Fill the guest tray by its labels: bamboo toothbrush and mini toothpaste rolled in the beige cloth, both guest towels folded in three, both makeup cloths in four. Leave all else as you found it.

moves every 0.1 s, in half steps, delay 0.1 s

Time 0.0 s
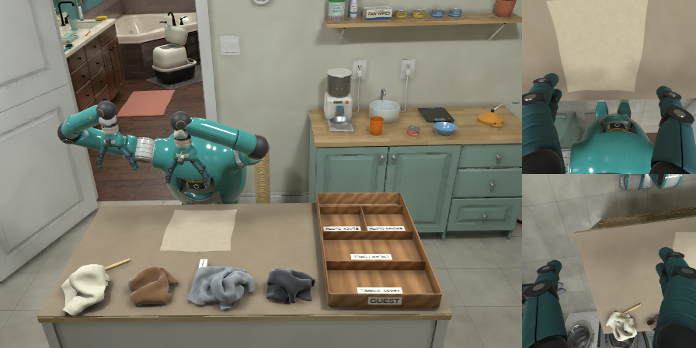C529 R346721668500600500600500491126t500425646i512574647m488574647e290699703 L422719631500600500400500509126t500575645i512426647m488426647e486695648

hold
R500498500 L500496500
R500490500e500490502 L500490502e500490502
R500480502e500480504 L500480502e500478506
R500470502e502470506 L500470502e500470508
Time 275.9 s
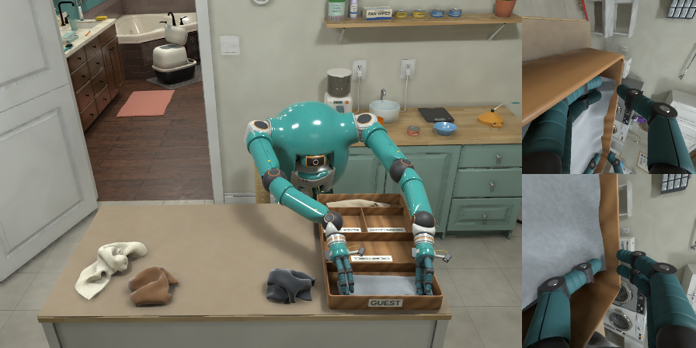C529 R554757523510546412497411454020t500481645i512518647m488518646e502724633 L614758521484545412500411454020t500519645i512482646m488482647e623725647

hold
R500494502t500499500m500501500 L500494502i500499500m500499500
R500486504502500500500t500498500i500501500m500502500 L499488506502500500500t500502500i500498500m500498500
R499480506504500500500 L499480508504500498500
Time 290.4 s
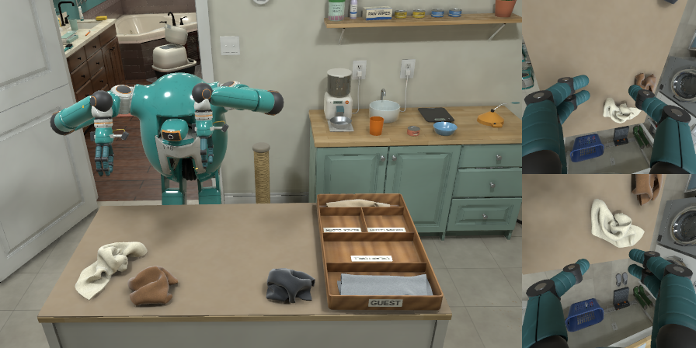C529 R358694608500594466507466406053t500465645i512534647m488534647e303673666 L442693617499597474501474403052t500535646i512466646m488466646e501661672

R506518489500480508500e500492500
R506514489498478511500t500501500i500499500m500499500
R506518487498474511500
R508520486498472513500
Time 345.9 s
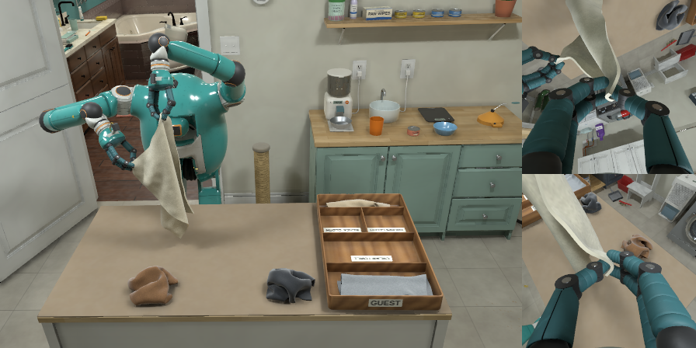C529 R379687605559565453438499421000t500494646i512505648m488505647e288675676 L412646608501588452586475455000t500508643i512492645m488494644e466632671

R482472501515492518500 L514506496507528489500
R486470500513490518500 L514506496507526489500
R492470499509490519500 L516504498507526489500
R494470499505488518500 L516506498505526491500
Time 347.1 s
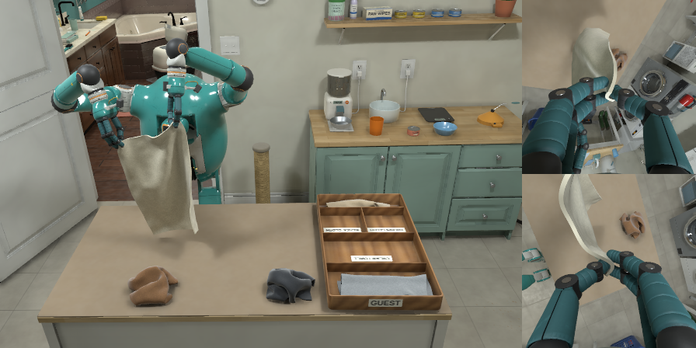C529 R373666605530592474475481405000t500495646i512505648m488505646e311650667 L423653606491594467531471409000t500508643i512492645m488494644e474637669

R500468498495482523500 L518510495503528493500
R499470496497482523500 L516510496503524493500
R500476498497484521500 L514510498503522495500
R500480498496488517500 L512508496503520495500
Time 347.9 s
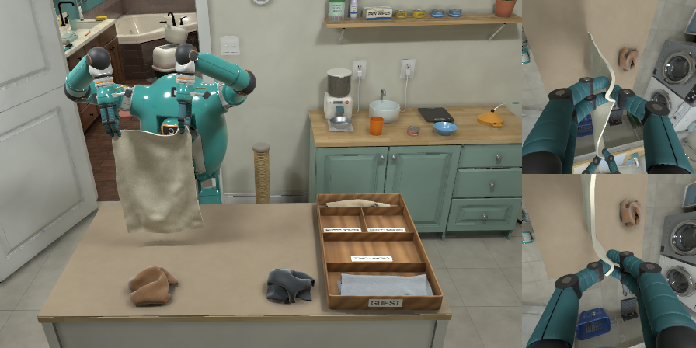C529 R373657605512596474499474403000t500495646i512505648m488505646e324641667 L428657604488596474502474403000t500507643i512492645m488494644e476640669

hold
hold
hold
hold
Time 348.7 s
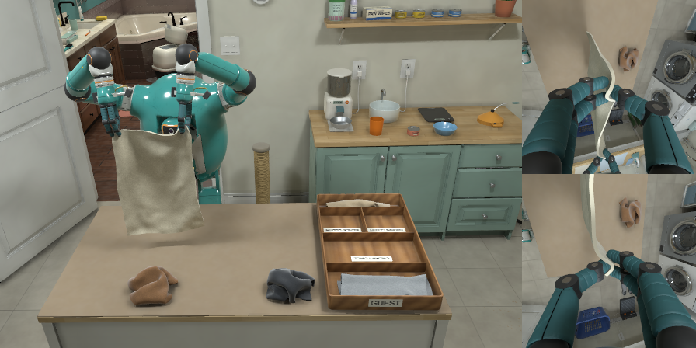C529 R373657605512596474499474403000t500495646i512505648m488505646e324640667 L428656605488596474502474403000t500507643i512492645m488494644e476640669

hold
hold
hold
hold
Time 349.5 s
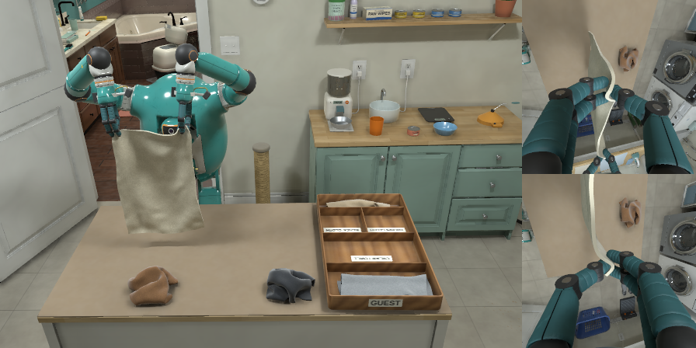C529 R373657605512596474499474403000t500495646i512505648m488505646e324640667 L428656605488596474502474403000t500507643i512492645m488494644e476640669

hold
hold
hold
hold
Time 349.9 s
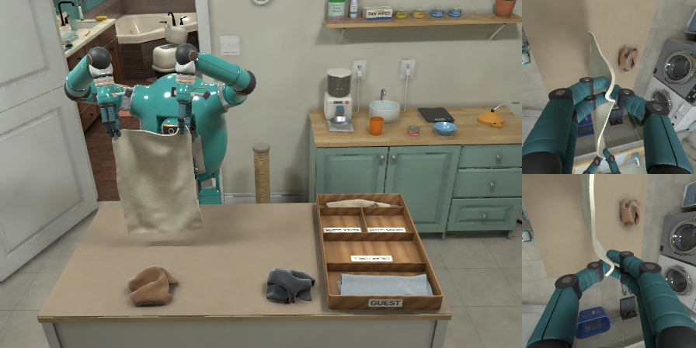C529 R373657605512596474499474403000t500495646i512505648m488505646e324640667 L428656605488596474502474403000t500507643i512492645m488494644e476640669

B500502500
B500504500
B501506501
B501509501
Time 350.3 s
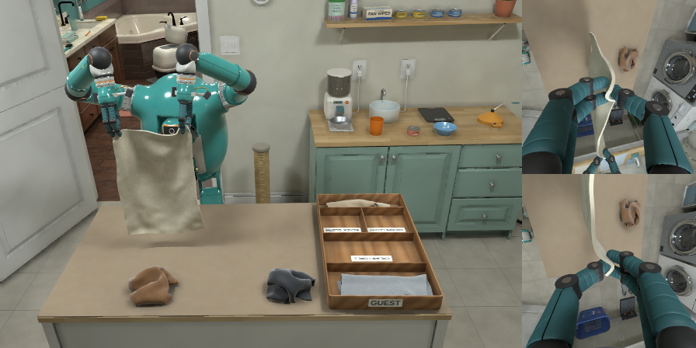C529 R374657605512596474499474403000t500495646i512505648m488505646e325640667 L429656605488596474502474403000t500507643i512492645m488494644e477640669

B501512501
B501514501
B502516502
B502518502
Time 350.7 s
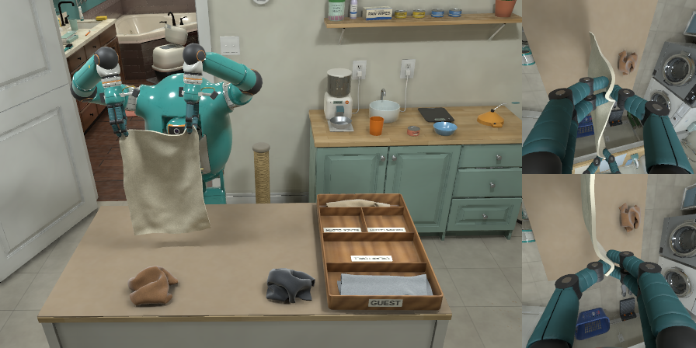C529 R381657604512596474500474403000t500495646i512505648m488505646e332640666 L436656604488596474502474403000t500507643i512492645m488494644e484640668

B502521502
B502523502
B502525503
B502527503
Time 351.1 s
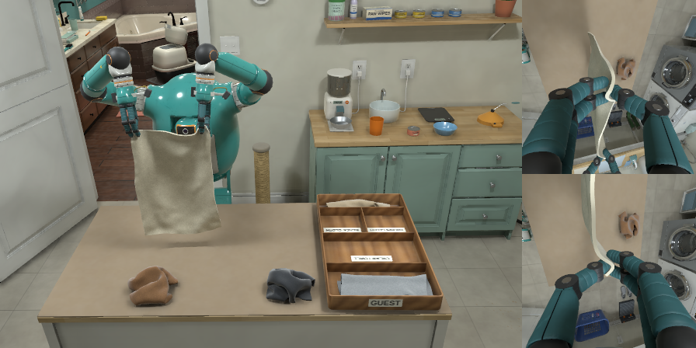C529 R392657603512596474500474403000t500495646i512505648m488505646e342640665 L447656604488596474503474403000t500507643i512492645m488494644e494640668

B503528503
B503530503
B503531503
B503533503
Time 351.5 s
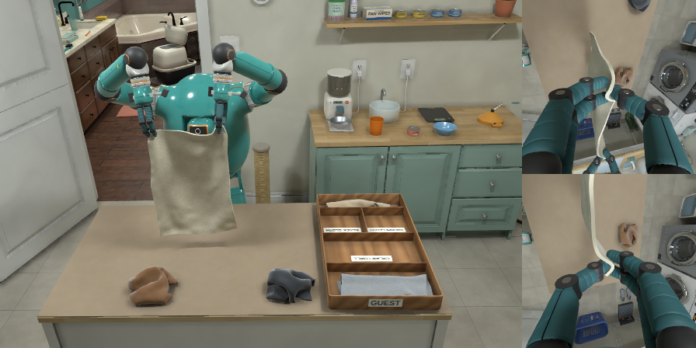C529 R404657602512596474501474403000t500495646i512505648m488505646e353640664 L459656603488596474504474403000t500507643i512492645m488494644e504640668

B503535504
B503536504
B503537504
B503538504
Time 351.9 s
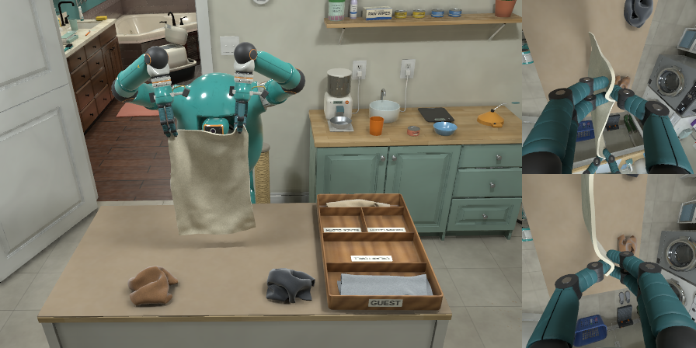C529 R422657601513596474502474403000t500495646i512505648m488505646e369640662 L477656602488596474505474404000t500507643i512492645m488494644e521640668

B504538504
B504539504
B504539504
B503539504
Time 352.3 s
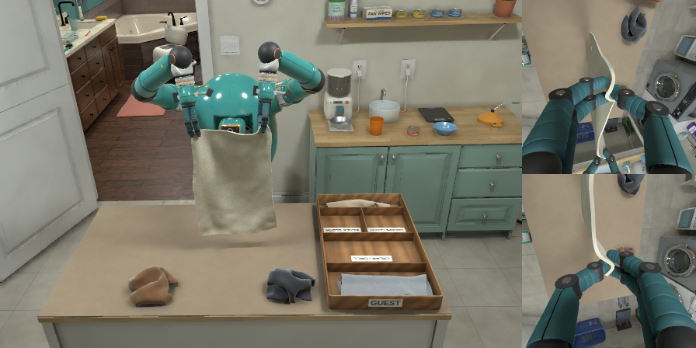C529 R443657599513596475504474404000t500495646i512505648m488505646e391640660 L498656602489596473506474404000t500507643i512492645m488494644e543640668

B503540504
B504540504
B504539504
B503539504
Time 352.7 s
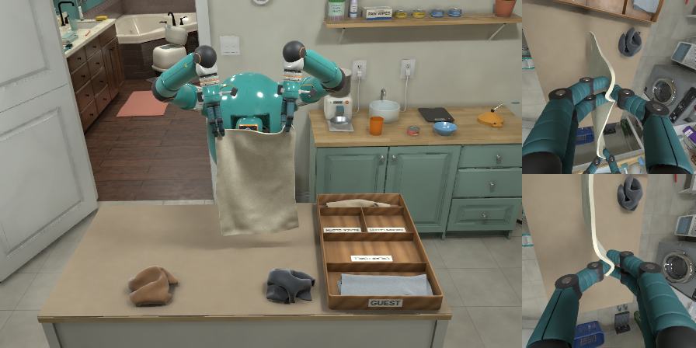C529 R463657599513596475505474404000t500495646i512505648m488505646e410640658 L518656602489596473507474404000t500507643i512492645m488494644e562640669

B503538504
B504537504
B504536504
B503536503
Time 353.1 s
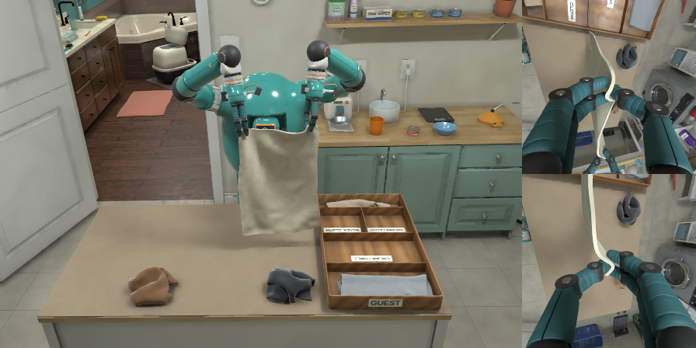C529 R481657598514596475506474404000t500495646i512505648m488505646e428640657 L536656602489596473508474404000t500507643i512492645m488494644e579640669

B503535503
B503534503
B503532504
B503530503
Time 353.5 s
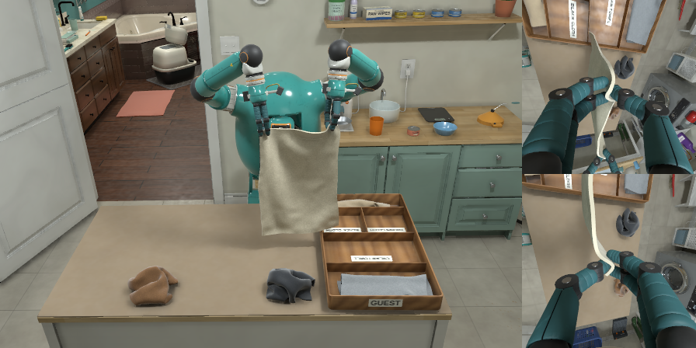C529 R496657598514596475507474404000t500495646i512505648m488505646e440640656 L551656602490596473509474404000t500507643i512492645m488494644e591640670

B502528503
B502526503
B502525503
B502523502
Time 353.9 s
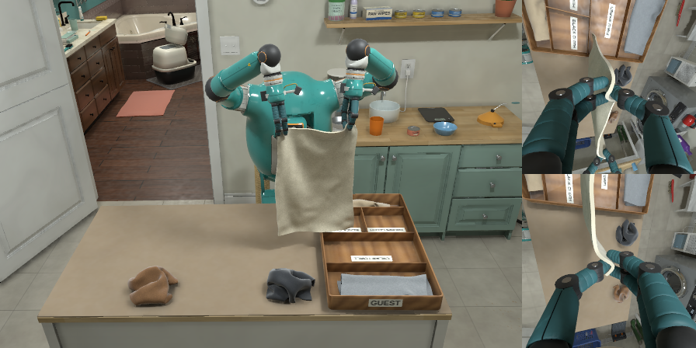C529 R511657598514596475508474404000t500495646i512505648m488505646e457640656 L566656603490596473510474404000t500507643i512492645m488494644e608640671

B502520502
B502518502
B502516502
Rm500481490 B501514501
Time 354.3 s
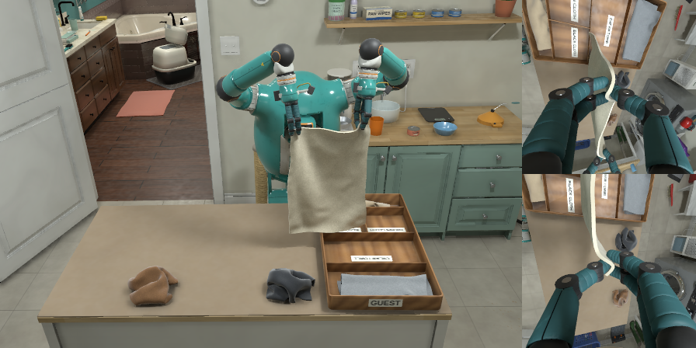C529 R520657597514596475508474404000t500495646i512505648m488505646e465640655 L575656603490596473511474404000t500507643i512492645m488494644e616640671

B501511501
B501509501
L498500500 B501506501
B500504500
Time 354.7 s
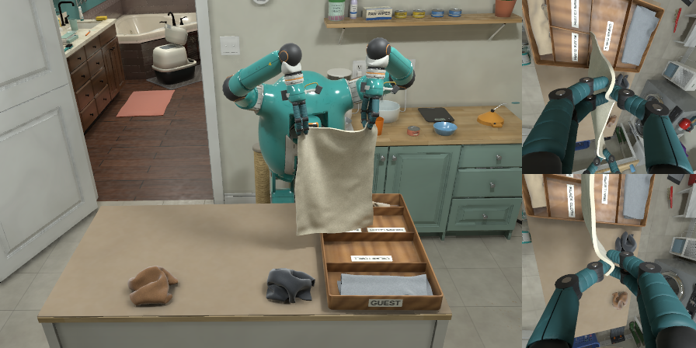C529 R524657598514596475509474404000t500495646i512505648m488505646e469640655 L579656603490596473511474404000t500507643i512492645m488494644e620640671

hold
hold
hold
hold
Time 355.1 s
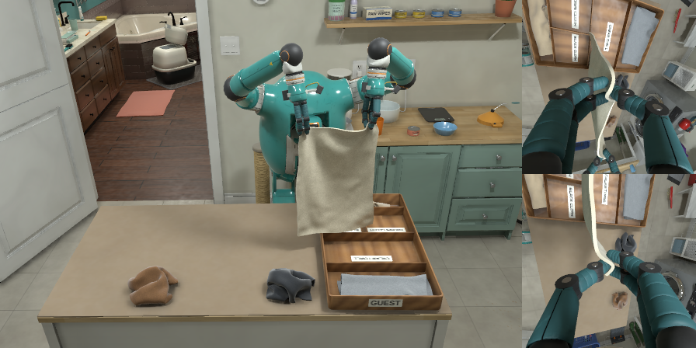C529 R525657598514596475509474404000t500495646i512505648m488505646e470640655 L580656603490596473511474404000t500507643i512492645m488494644e621640672

hold
hold
hold
hold
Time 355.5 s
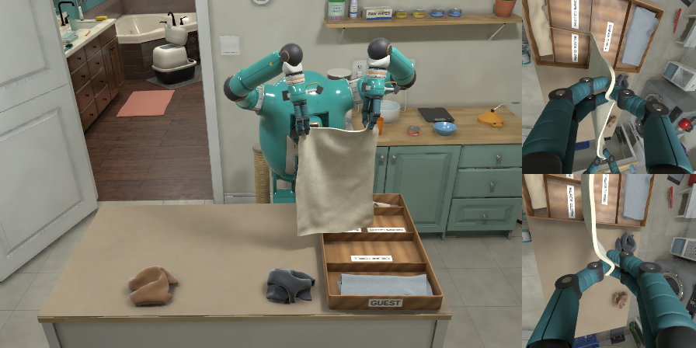C529 R525657598514596475509474404000t500495646i512505648m488505646e470640655 L580656603490596473511474404000t500507643i512492645m488494644e621640672

hold
hold
E503502
E520510
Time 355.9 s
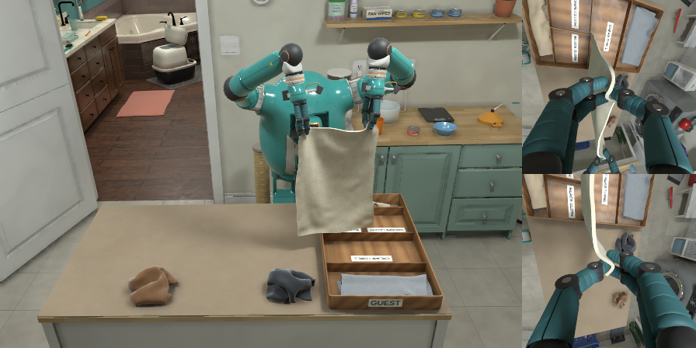C529 R525657598514596475509474404000t500495646i512505648m488505646e470640655 L580656603490596473511474404000t500507643i512492645m488494644e621640672

E545523
E564532
E563532
E543521
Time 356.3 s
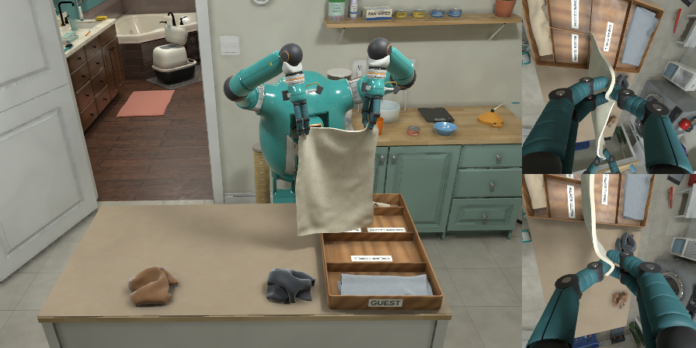C529 R525657598514596475509474404000t500495646i512505648m488505646e470640655 L580656603490596473511474404000t500507643i512492645m488494644e621640672

hold
hold
hold
hold
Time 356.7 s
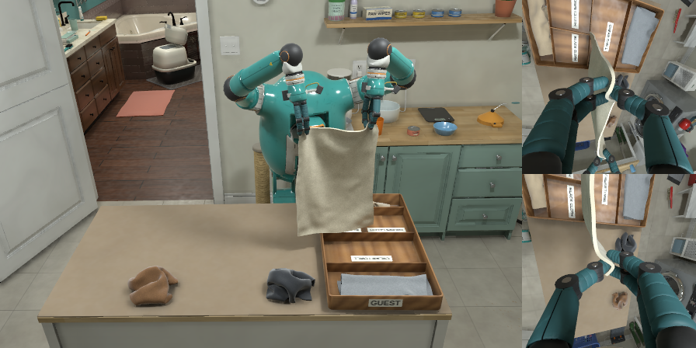C529 R525657598514596475509474404000t500495646i512505648m488505646e470640655 L580656603490596473511474404000t500507643i512492645m488494644e621640672

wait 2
R509500496498500499500 L510500494498502499500
R519500492496502499500 L518500488496502499500
R526500488494504500500 L527500482494502500500
R531498485492504500500 L532498480492504500500
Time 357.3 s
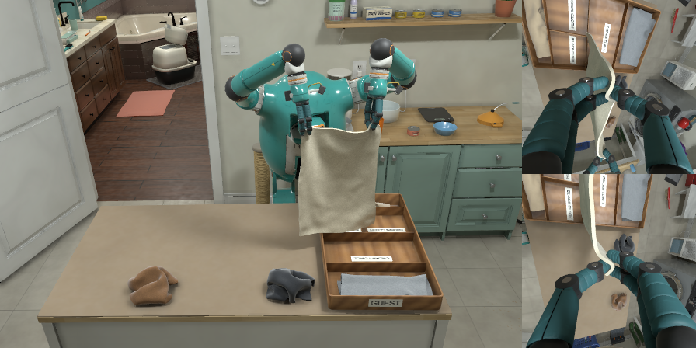C529 R527657596514595473508472404000t500495646i512505648m488505646e472640655 L582656601490595471510472405000t500507643i512492645m488494644e622640672

R537498485490502499500 L535498478490504499500
R537498485490504499500 L538498475490504499500
R539500483490504499500 L540500473490504499500
R540498480488504499500 L543500472488504499500
